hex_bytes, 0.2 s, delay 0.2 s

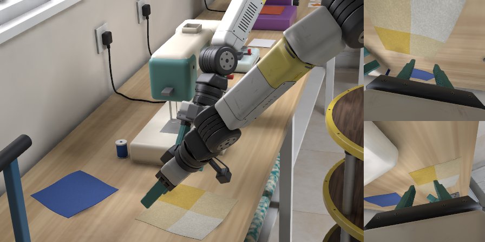R -27 714 1285, -33 81 -49, 81 -3 -59, 55. L -102 726 1166, -54 77 34, -53 0 -85, 55. Camera 1586, -2 42 91, 100 6 0

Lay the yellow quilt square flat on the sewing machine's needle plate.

7FA7FF81E7F08087D87F57FF8028058008008007FB
